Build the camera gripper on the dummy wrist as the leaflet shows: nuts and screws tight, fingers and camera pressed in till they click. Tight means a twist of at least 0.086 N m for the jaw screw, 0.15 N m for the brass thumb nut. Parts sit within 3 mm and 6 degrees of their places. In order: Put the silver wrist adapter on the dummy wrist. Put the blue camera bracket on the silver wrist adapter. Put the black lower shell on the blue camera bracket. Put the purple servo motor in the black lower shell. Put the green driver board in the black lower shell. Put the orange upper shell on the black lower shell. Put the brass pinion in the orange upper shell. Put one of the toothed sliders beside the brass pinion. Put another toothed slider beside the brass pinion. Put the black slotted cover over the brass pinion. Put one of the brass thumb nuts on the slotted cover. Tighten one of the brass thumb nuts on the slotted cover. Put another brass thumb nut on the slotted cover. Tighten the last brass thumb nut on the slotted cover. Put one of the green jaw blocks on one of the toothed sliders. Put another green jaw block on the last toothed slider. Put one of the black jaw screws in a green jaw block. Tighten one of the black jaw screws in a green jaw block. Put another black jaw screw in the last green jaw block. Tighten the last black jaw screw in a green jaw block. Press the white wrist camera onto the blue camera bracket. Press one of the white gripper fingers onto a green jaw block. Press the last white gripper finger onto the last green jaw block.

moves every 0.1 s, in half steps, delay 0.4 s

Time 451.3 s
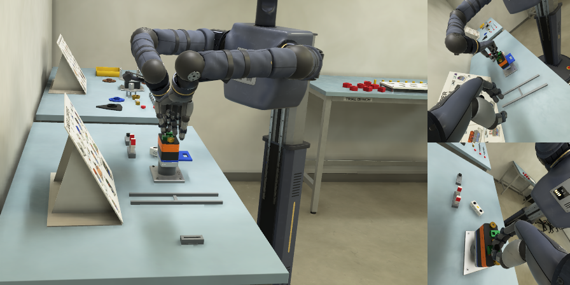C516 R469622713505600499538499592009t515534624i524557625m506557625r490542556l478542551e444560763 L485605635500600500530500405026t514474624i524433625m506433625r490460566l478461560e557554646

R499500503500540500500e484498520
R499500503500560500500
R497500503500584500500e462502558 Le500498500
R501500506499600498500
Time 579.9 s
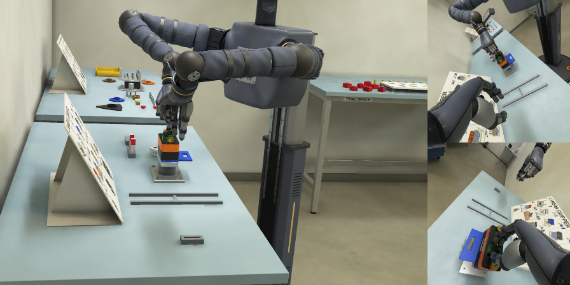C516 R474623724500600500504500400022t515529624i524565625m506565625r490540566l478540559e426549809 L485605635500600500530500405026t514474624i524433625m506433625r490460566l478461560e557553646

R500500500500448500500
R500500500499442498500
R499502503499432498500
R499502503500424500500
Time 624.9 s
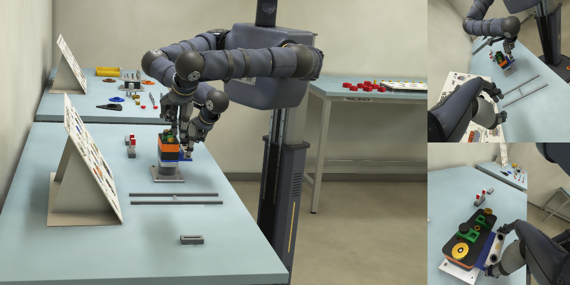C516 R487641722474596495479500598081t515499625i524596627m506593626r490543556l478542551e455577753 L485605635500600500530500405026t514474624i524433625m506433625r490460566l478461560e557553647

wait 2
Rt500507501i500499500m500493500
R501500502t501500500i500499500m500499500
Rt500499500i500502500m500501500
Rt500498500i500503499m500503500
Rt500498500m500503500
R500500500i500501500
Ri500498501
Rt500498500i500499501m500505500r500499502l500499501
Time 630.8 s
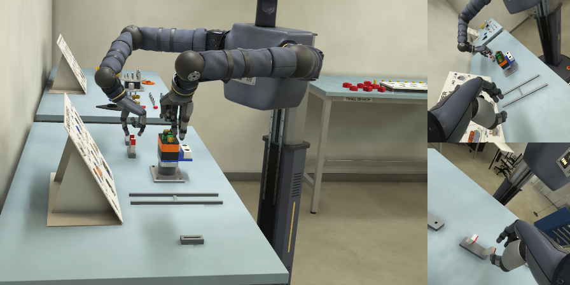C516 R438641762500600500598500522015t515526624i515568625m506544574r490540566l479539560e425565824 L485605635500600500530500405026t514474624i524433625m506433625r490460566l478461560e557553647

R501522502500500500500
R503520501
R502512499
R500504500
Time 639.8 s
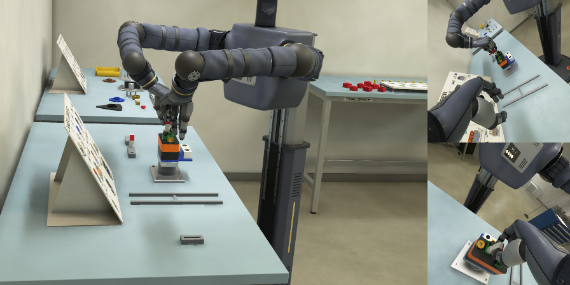C516 R470619723507600501598493520003t515535624i516560625m507545562r490543556l478542551e429558789 L485605635500600500530500405026t514474624i524433625m506433625r490460566l478461560e557553647

Rt500498500i500501500
Rt500497500i500503500
Rt500497500i500504500
Rt500495500i500505500m500500502r500499502l500499501
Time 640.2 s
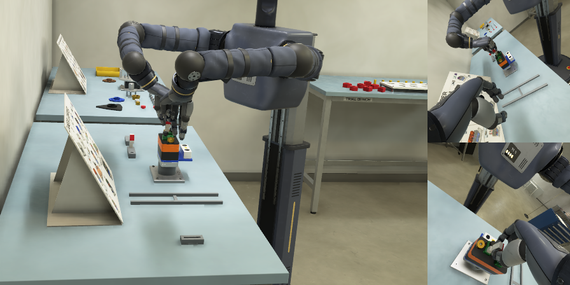C516 R470619723507600501598493520003t515534624i515561625m507545562r490543556l478542551e429558789 L485604635500600500530500405026t514474624i524433625m506433625r490460566l478461560e557553647

Ri500503500m500499507r500497503l500500503
Rm500499505r500499505l501498505
R500498500t500497500i500502500m500499504r500499504l500499503
R500486500m500500502r500501505l501497504e501486502
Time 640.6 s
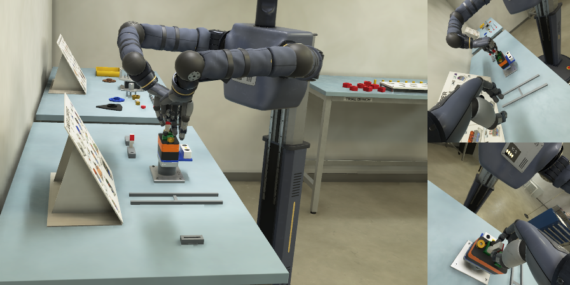C516 R470620723507600501598493520009t515531625i515564625m507545562r490543556l478542551e429558789 L485605635500600500530500405026t514474624i524433625m506433625r490460566l478461560e557553647

R499472503m500500502r500499505
R496458511m500500502l501499503
R486450523m500500502r500500502
R466462554501500502500m500500502r500500501e488476559
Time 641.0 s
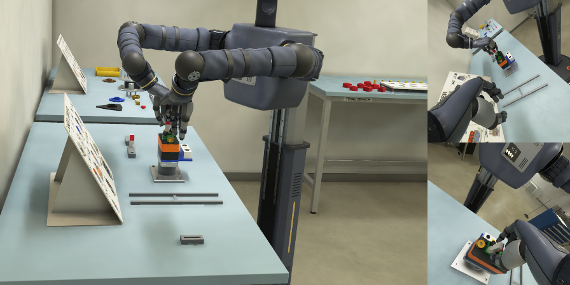C516 R470619723507600501598493520014t515527625i516567625m507544568r490541561l478540555e429558789 L485605635500600500530500405026t514474624i524433625m506433625r490460566l478461560e557553647

R448482583m500500502l500501501e485482582
R439494600499498503500m500500502e486494600
R436498604500498504500m500500502e492498603
R436500604m500500502e499500605
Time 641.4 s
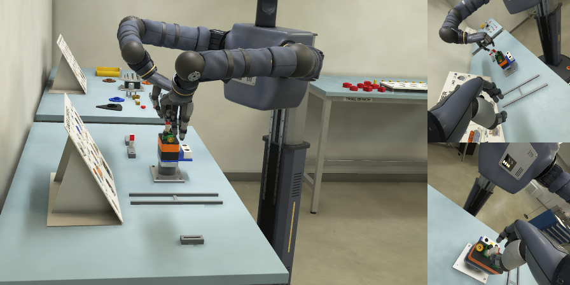C516 R468610727506600501598494520015t515526625i516569625m507544570r490541565l479538559e428554792 L485605635500600500530500405026t514474624i524433625m506433625r490460566l478461560e557553647

R437502601502500504500e505506598
R437500601502500504500e511506597
R437504601502500504500e516506589
R442528592502500504500e517514575
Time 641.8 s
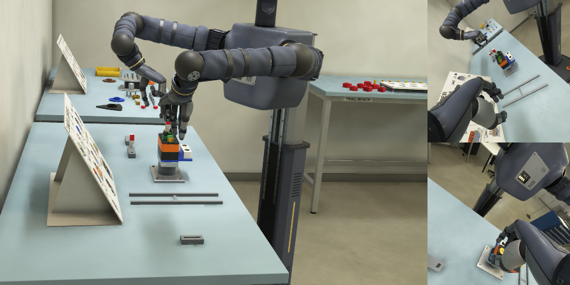C516 R454609747504600500598496521015t515526625i516569625m507543573r490540566l479539559e425551812 L485605635500600500530500405026t514474624i524433625m506433625r490460566l478461560e557553647

R450556576
R470586546501498502500
R489606515
R498604501501500502500e493530483
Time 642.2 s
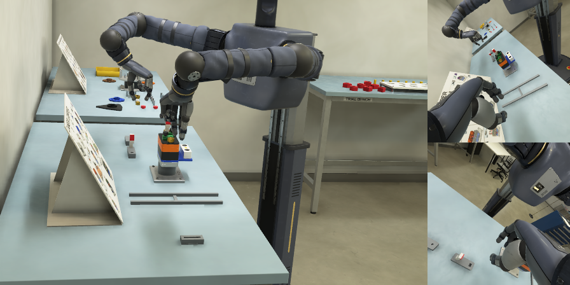C516 R440610769502600500598498520015t515526625i516568625m507543574r490540566l479539559e427553834 L485605635500600500530500405026t514474624i524433625m506433625r490460566l478461560e557553647

R502586499
R502558499
R501538502
R501518502
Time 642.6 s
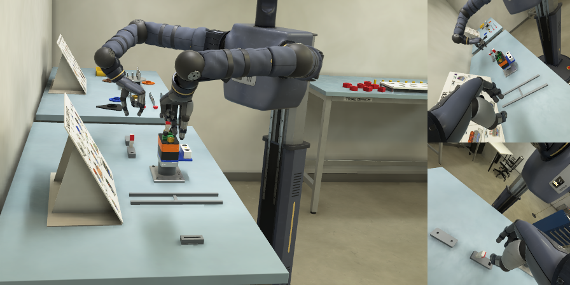C516 R435629777501600500598499521015t515526625i516569625m507543574r490540566l479539559e429560841 L485604635500600500530500405026t514474624i524433625m506433625r490460566l478461560e557553647

hold
hold
hold
hold
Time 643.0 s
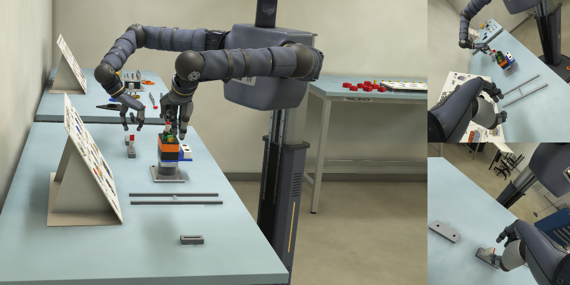C516 R435641777500600500598500521015t515526625i516568625m507543574r490540566l479539559e428564838 L485604635500600500530500405026t514474624i524433625m506433625r490460566l478461560e557553647

R499516498
R499532498
R499534498
R500528500
R502522499
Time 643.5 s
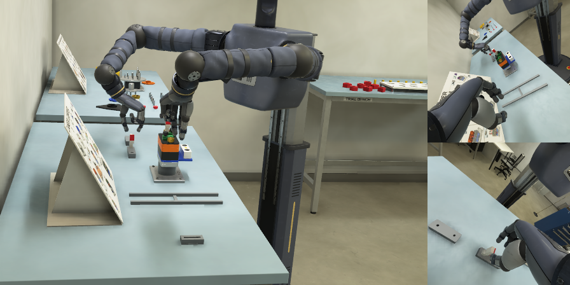C516 R435641777500600500598500521015t515526625i516568625m507543574r490540566l479539559e428565838 L485605635500600500530500405026t514474624i524433625m506433625r490460566l478461560e557553647

R503520501
R500512500
hold
hold
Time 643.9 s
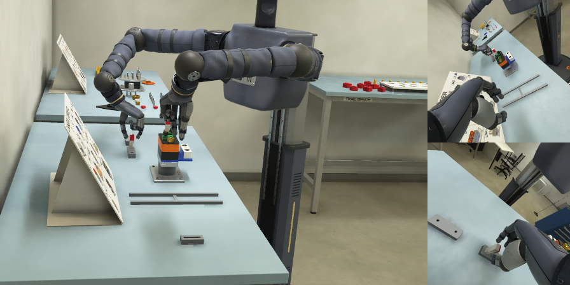C516 R435648777500600500598500521015t515526625i516568625m507543574r490540566l479539559e427567836 L485605635500600500530500405026t514474624i524433625m506433625r490460566l478461560e557553647

hold
Rt500506500i500495500
hold
Ri500495500
Rt500505500i500495500
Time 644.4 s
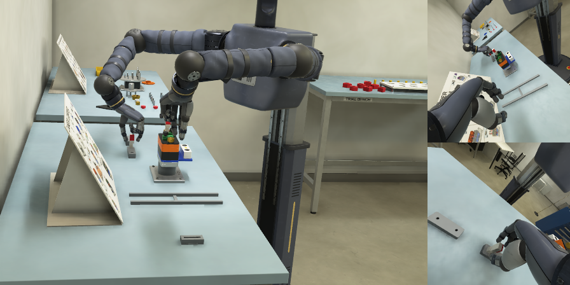C516 R435650776500600500598500521015t515526625i516568625m507543574r490540566l479539559e427569836 L485605635500600500530500405026t514474624i524433625m506433625r490460566l478461560e557553647

Rt500505500i500495500
Rt500505500i500495500
Rt500503499i500497499
Rt500508497i501492497m500500499r500500499l500500499
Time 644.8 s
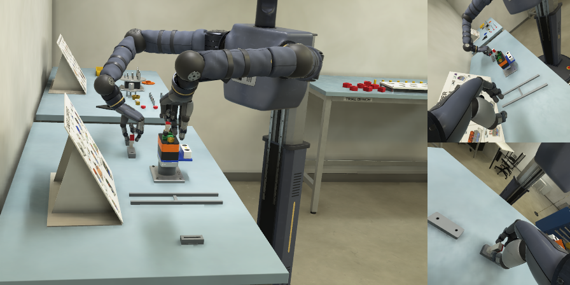C516 R435650776500600500598500521007t515531625i516564626m507543574r490540566l479539559e427569836 L485605635500600500530500405026t514474624i524433625m506433625r490460566l478461560e557553647

Rt501513495i502487495m500500497r500500497l500500497
Rt501514495i502486495l501500497
Rt501514495m500500497r500500497
Ri502486495m500500497r500500497l501501498
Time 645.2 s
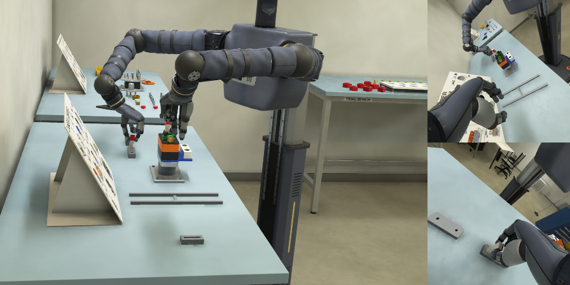C516 R435650776500600500598500521004t515533625i515561626m507543574r490540566l479539559e427569836 L485605635500600500530500405026t514474624i524433625m506433625r490460566l478461560e557553647

Rm500500497l500500498
Rm500500497r500500497l500500498
Rm500500497r500500497l500500498
hold
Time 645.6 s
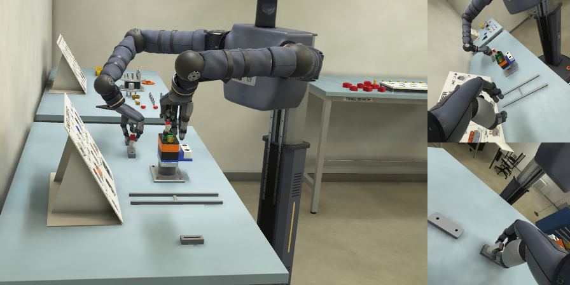C516 R435650776500600500598500521002t515534624i516560625m507544570r490540562l479539556e427569836 L485605635500600500530500405026t514474624i524433625m506433625r490460566l478461560e557553647

Rt502514496m500500497r500501497l500501498
hold
hold
R500488500m500501498r499501499l500501499
R500474500
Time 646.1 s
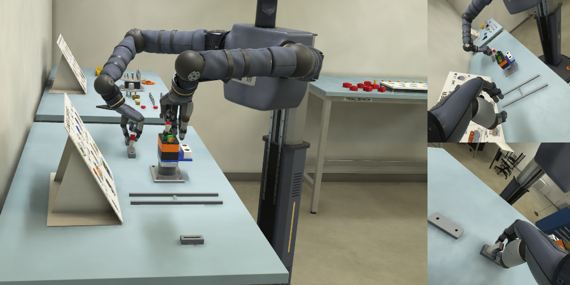C516 R435650776500600500598500521003t515534624i516560625m507544566r491540559l479540553e427569836 L485605635500600500530500405026t514474624i524433625m506433625r490460566l478461560e557553647

R500464500e501478508
R500456500r500502499
R500432500
R500408500
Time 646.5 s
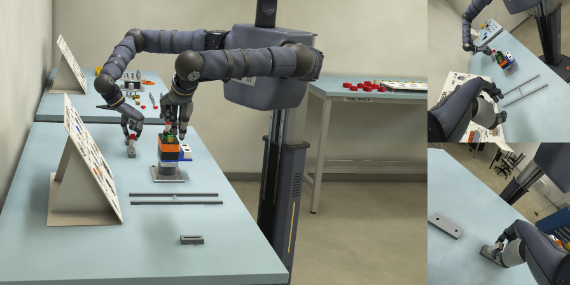C516 R435648776500600500598500521003t515534624i516560625m507544564r490541557l478541552e427568836 L485605635500600500530500405026t514474624i524433625m506433625r490460566l478461560e557553647

R500388500e507458517
R502380499e507454512
R502376499502502499500e508458514
R503382497502506499500e507462506
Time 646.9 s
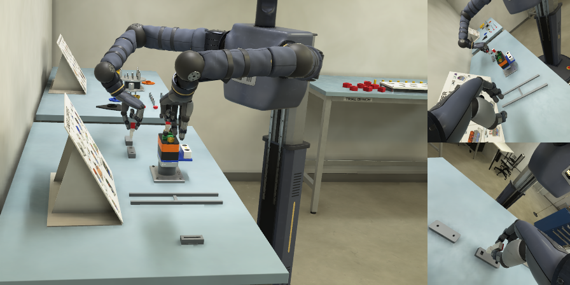C516 R435636776500600500598500521003t515534624i516560625m507545563r490543556l478542551e428564838 L485605635500600500530500405026t514474624i524433625m506433625r490460566l478461560e557553647

R512404482502528499500
R522432465502550499500
R527462456499562498500
R529484455499566498500
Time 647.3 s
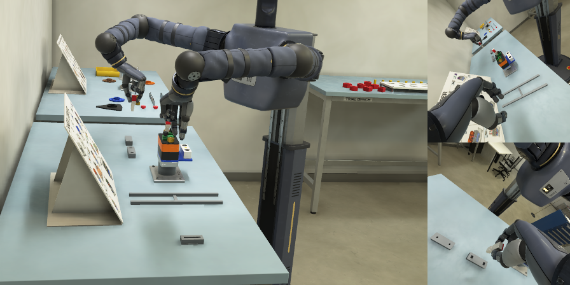C516 R435610776500600500598500520003t515534624i516560625m507545563r490543556l478542551e429555842 L485604635500600500530500405026t514474624i524433625m506433625r490460566l478461560e557553647

R527496456499568498500e510496524
R529500455499568498500e511496526
R529502455499568498500e511494521
R528502453498568501500
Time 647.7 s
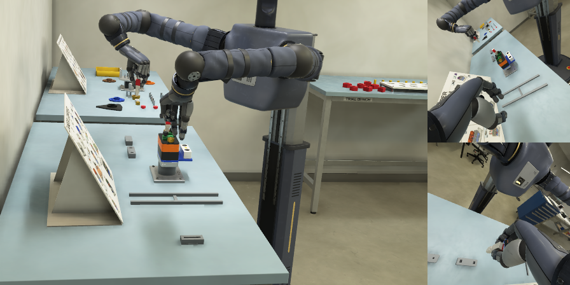C516 R440598769500600500599500483003t515534624i516560625m507545563r490543556l478542551e431551844 L485605635500600500530500405026t514474624i524433625m506433625r490460566l478461560e557553647

R528502453498568501500
R529502455498568501500
R529500455498568501500
R529500455498566501500e502468490
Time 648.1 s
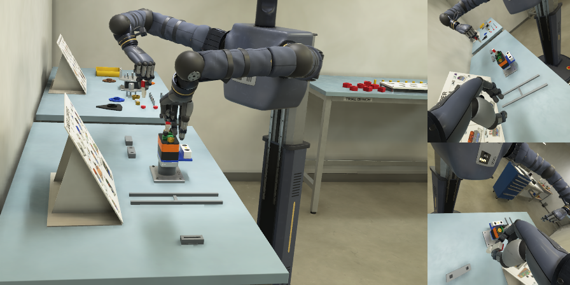C516 R446597760501600501579499438003t515534624i516560625m507545563r490543556l478542551e433550849 L485605635500600500530500405026t514474624i524433625m506433625r490460566l478461560e557553647

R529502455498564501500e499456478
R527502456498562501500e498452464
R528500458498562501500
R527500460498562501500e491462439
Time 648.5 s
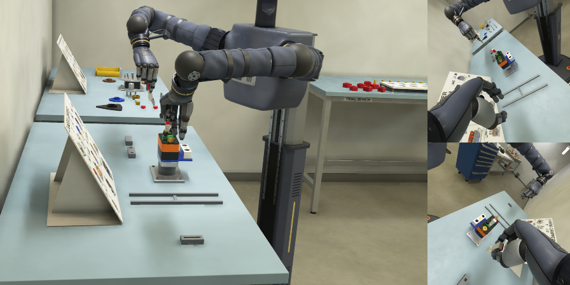C516 R452597750501600500539500408003t515534624i516560625m507545563r490543556l478542551e434547850 L485604635500600500530500405026t514474624i524433625m506433625r490460566l478461560e557553647

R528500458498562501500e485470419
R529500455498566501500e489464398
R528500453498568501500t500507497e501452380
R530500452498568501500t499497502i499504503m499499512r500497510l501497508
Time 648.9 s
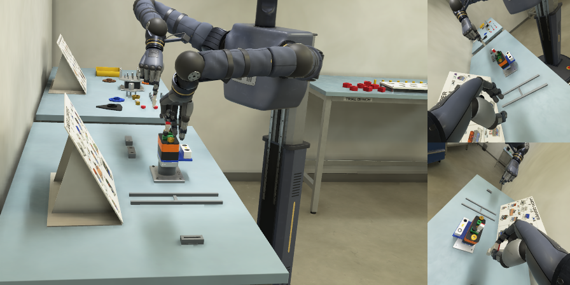C516 R458598741500600499495499400003t515534624i516560625m507545563r490543556l478542551e434537843 L485605635500600500530500405026t514474624i524433625m506433625r490460566l478461560e557553647

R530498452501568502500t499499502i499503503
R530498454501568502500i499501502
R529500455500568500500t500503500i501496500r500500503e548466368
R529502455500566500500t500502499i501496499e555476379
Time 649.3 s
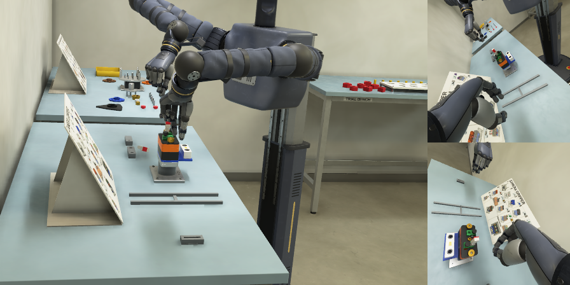C516 R464598732499600499449498414000t516542622i517553623m507545563r490543556l478541551e432529822 L485605635500600500530500405026t514474624i524433625m506433625r490460566l478461560e557553647

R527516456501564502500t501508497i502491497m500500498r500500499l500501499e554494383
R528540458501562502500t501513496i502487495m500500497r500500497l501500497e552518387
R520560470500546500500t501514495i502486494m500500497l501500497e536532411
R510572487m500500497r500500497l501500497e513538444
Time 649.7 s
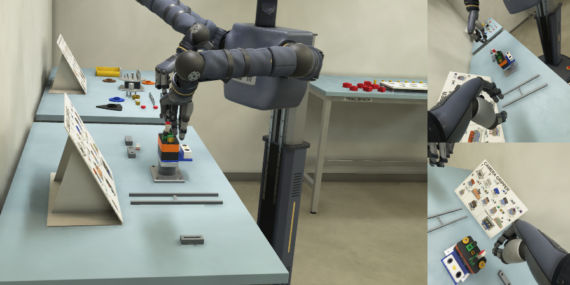C516 R470598722498600500414498449000t515541624i516554626m506544575r490540566l479539559e440521794 L485604635500600500530500405026t514474624i524433625m506433625r490460566l478461560e557553647

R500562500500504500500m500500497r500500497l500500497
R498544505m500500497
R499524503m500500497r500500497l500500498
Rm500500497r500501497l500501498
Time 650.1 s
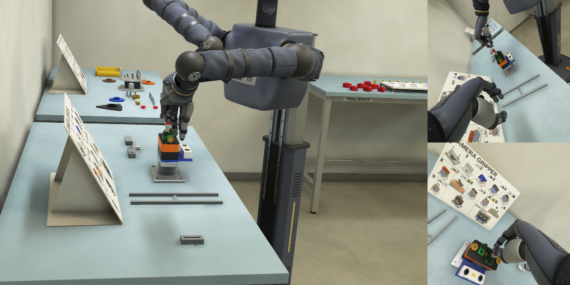C516 R475607714498600501401498484000t515543624i517552625m506544572r490540563l479539557e451523771 L485605635500600500530500405026t514474624i524433625m506433625r490460566l478461560e557553647

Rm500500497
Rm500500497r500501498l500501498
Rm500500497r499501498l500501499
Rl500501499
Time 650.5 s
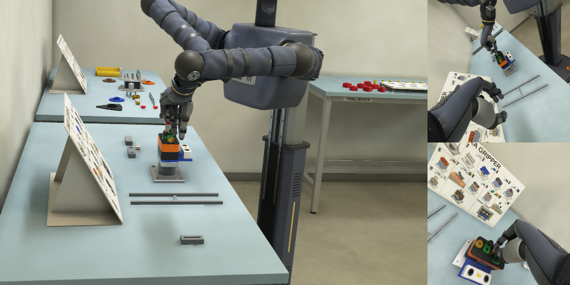C516 R475615715497600501401498485000t515543624i517552625m506544568r490540560l479539554e451529766 L485604635500600500530500405026t514474624i524433625m506433625r490460566l478461560e557553647

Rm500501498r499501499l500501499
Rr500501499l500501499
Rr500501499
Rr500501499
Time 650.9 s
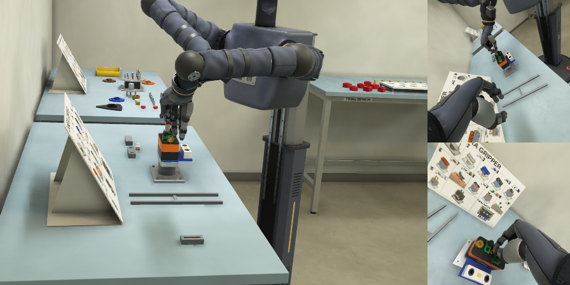C516 R475615715497600501401498484000t515543624i517552625m506544564r490542557l479540552e451529766 L485605635500600500530500405026t514474624i524433625m506433625r490460566l478461560e557553647

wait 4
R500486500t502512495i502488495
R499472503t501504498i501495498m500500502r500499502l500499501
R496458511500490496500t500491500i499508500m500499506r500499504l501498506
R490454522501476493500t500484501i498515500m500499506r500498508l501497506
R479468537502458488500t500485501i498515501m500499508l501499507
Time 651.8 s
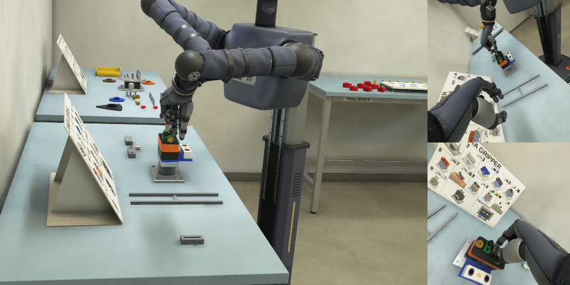C516 R475615715497600501401498484000t515543624i517552625m506545563r490543556l478542551e451529766 L485605635500600500530500405026t514474624i524433625m506433625r490460566l478461560e557553647

R472486551502444484500r500500504e440498619
R469496559501436482500t500496500i500504500m500499504r500500502e439512637
R471500558501434482500m500500502r500500502l500500501e446528643
R472500556501434482500e457540643
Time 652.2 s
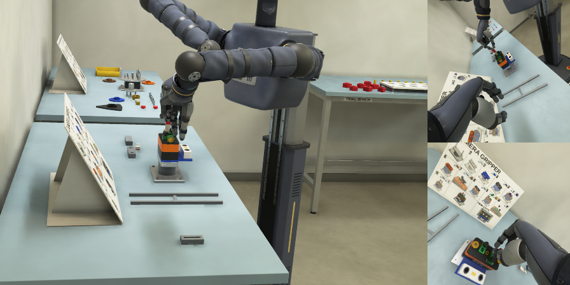C516 R474608717500600502403500476000t515536624i516558625m506544568r490541560l479539555e447525773 L485605635500600500530500405026t514474624i524433625m506433625r490460566l478461560e557553647

R473500555503436481500
R472500556503436481500
R472502556504434483500
R471502554502434484500
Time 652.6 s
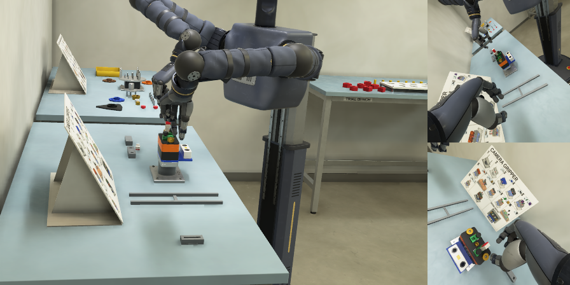C516 R468606728511599506423512437014t515526624i515568625m506543574r490541565l479539559e435527801 L485604635500600500530500405026t514474624i524433625m506433625r490460566l478461560e557553647

R473500553501434482500
R473500553503434481500
R473500555503434481500
R473502555503434481500
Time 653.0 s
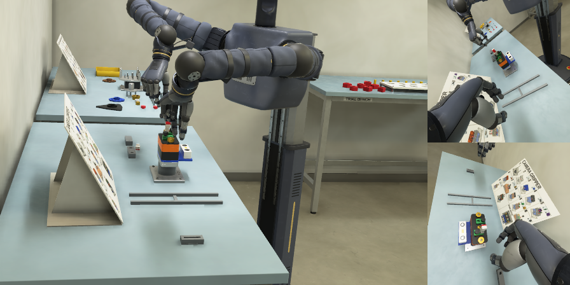C516 R462606740519597515463521410015t515526624i515568625m506544574r490541566l478539559e430537828 L485605635500600500530500405026t514474624i524433625m506433625r490460566l478461560e557553647

R473502555502434484500e499522509
R475500554502432484500e497514497
R475500554503432481500e493516490
R475502554503434481500e492514482
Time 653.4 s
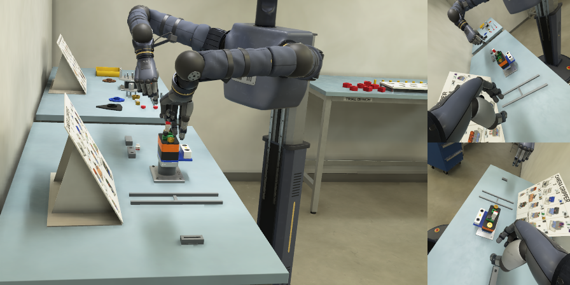C516 R456606752522594527512524404015t515526624i515568625m506544574r490541566l478539559e430547841 L485605635500600500530500405026t514474624i524433625m506433625r490460566l478461560e557553647

R475502554504434483500e491512480
R475500554504434483500e491506473
R476500556504434483500
R476504556504434483500
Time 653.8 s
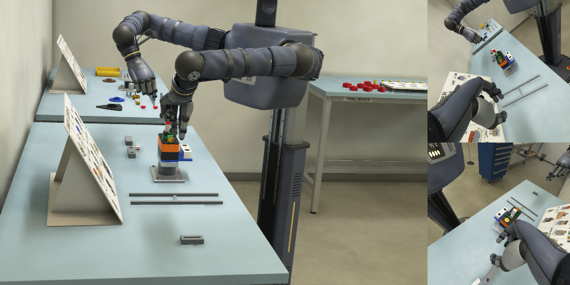C516 R451606764518591538558521421015t515526624i515568625m506544574r490541566l478539559e430552842 L485605635500600500530500405026t514474624i524433625m506433625r490460566l478461560e557553647

R475510554504434483500
R478536551504438485500
R482566545503446488500e493526483
R488598527504466494500e493532479 Le502504499
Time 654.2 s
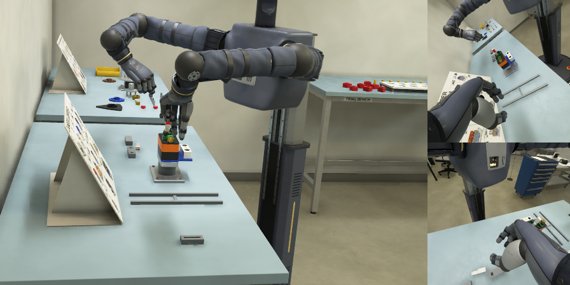C516 R445606776510588546590512458015t515526624i515568625m506544574r490541566l478539559e428554838 L485605635500600500530500405026t514474624i524433625m506433625r490460566l478461560e557553647

R495616509e492540477
R500624500e494548476 Le500504500
R500618500e496546476
R500602500
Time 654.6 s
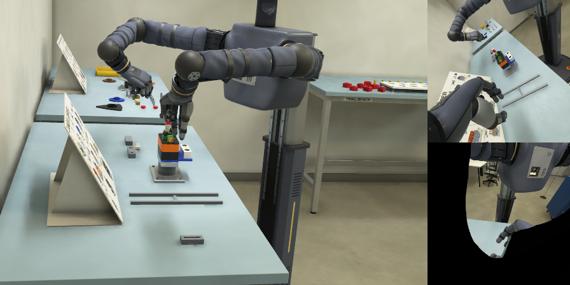C516 R440613787499587549600500501015t515526624i515568625m506544574r490541566l478539559e427559835 L485604635500600500530500405026t514474624i524433625m506433625r490460566l478461560e557553647

R500580500
R502544499
R502514499
hold
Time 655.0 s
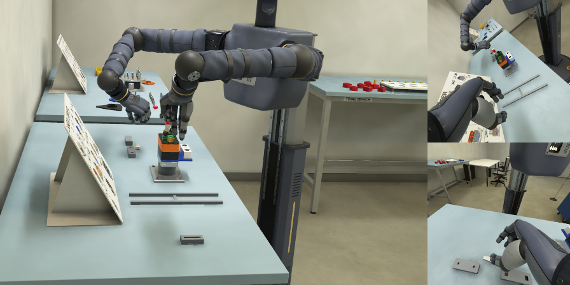C516 R439639788497586551600500506015t515526624i515568625m506544574r490541566l478539559e426568829 L485605635500600500530500405026t514474624i524433625m506433625r490460566l478461560e557553647

hold
hold
hold
hold
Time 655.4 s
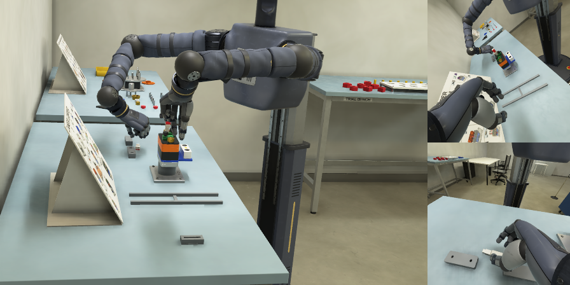C516 R439650788497586550600500506015t515526624i515568625m506544574r490541566l478539559e426573827 L485605635500600500530500405026t514474624i524433625m506433625r490460566l478461560e557553647

R500514500
R502528499499498498500
R502534499
R501530497
R499524498498500501500
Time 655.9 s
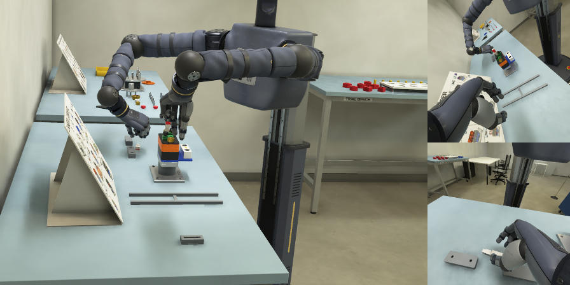C516 R439650788497586550600500506015t515526624i515568625m506544574r490541566l478539559e426573827 L485605635500600500530500405026t514474624i524433625m506433625r490460566l478461560e557553647

R502520499
R501518502
R500516500
R500510500
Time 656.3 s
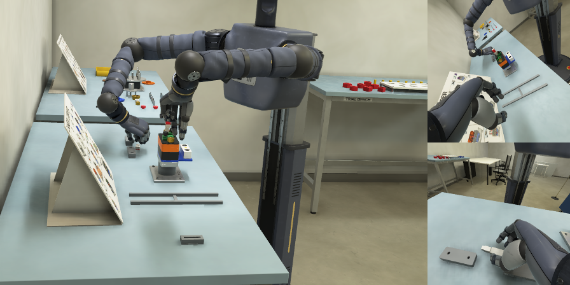C516 R439656788497587550600499507015t515526624i515568625m506544574r490541566l478539559e426577825 L485605635500600500530500405026t514474624i524433625m506433625r490460566l478461560e557553647

hold
hold
R501502502t499504500i500497500
Rt499505500i500496500
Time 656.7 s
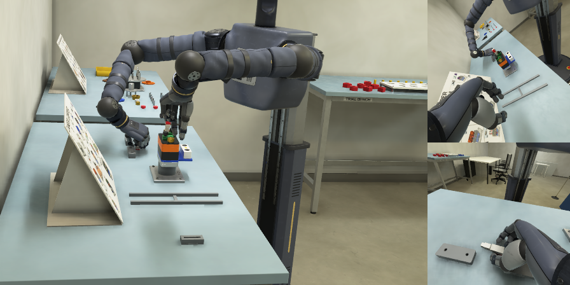C516 R439660788497587549600499507015t515526624i515568625m506544574r490541566l478539559e426579824 L485604635500600500530500405026t514474624i524433625m506433625r490460566l478461560e557553647

Ri500496500
Rt499505500i500496500
Rt499505500i500496500
Rt498505500i500496500
Rt498506499i500495500
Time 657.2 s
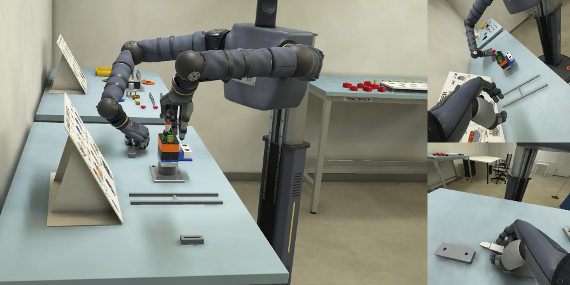C516 R439660788497587549600500507013t516527625i515566625m506544574r490541566l478539559e426579824 L485605635500600500530500405026t514474624i524433625m506433625r490460566l478461560e557553647

Rt498506499i500495500
Rt498504499i500498499
Rt499507498i501494498m500500499r500500499l501500499
Rt500512496i502490496m500500497r500500497l501500497
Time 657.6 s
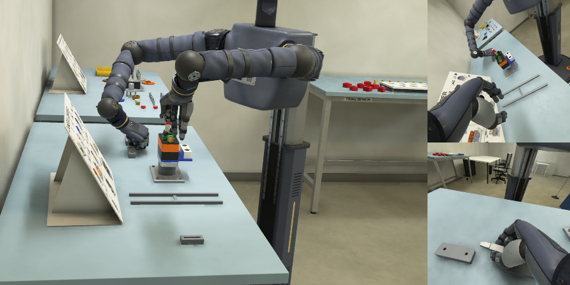C516 R439660788497587549600500507006t517531625i516561625m506544574r490541566l478539559e426579824 L485605635500600500530500405026t514474624i524433625m506433625r490460566l478461560e557553647

Rt500513496i502489496
Ri502488496m500500497r500500497
Rm500500497r500500497l501500498
Rm500500497l501501498
